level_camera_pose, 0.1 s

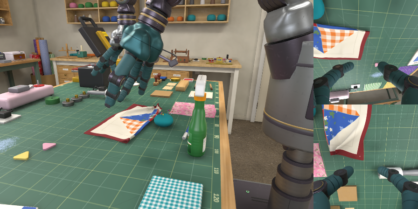R -131 195 1006, 0 100 1, -96 0 27, 70, tips 0 -51 232, 37 164 206, 0 47 235, -37 164 207. L -124 189 651, -45 89 -6, -16 -14 -98, 69, tips 0 50 232, 37 -164 207, 0 -47 234, -37 -164 207. Camera 336, 0 31 95, 100 0 0
R467549502500600501404500527070t500500500i500500500m500500500r500500500 L469547413455589494484486402069t500500500i500500500m500500500r500500500

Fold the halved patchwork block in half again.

R465549499500600500422500562070 L470545414456589496467480408070i500500499
